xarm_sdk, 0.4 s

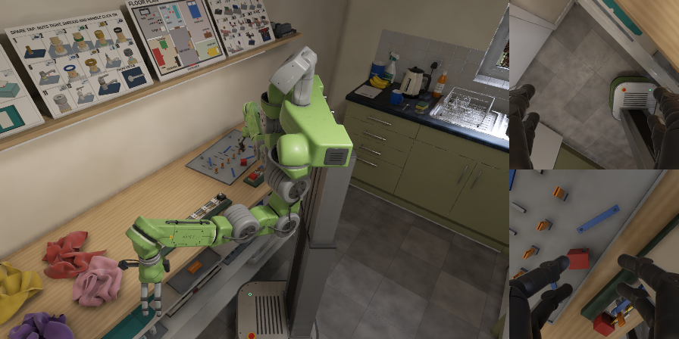R 166 -616 979, 0 0 -100, -100 -3 0, 52, tips 18 -34 147, 18 34 147, -18 34 147, -18 -34 146. L 482 423 1145, 0 0 -100, 0 -100 0, 126, tips 18 74 147, 18 -74 147, -18 -74 147, -18 74 147. Base. Camera 257 1031 2068, -6 -80 -60, -100 4 5
right.set_servo_cartesian([166.0, -616.1, 979.1, -180.0, -0.2, -88.5])
right.set_gripper_position(353)
right.move_thumb(18.3, -34.1, 146.9)
right.move_index(18.4, 34.3, 146.9)
right.move_middle(-18.4, 34.2, 146.7)
right.move_ring(-18.4, -34.4, 146.5)
left.set_servo_cartesian([481.7, 423.4, 1145.0, 180.0, 0.2, 0.0])
left.set_gripper_position(850)
left.move_thumb(18.4, 74.0, 146.6)
left.move_index(18.4, -74.1, 146.5)
left.move_middle(-18.4, -74.1, 146.5)
left.move_ring(-18.4, 74.1, 146.5)
base.move(0.0, 0.0, 0.0)

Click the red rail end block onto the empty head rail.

right.set_servo_cartesian([165.2, -616.3, 979.1, -179.9, -0.1, -88.5])
right.set_gripper_position(351)
right.move_thumb(18.3, -34.2, 146.9)
right.move_index(18.4, 34.0, 146.8)
right.move_middle(-18.4, 34.0, 146.6)
left.set_servo_cartesian([480.8, 423.3, 1145.5, 180.0, 0.1, 0.0])
base.move(32.3, 37.9, 0.0)
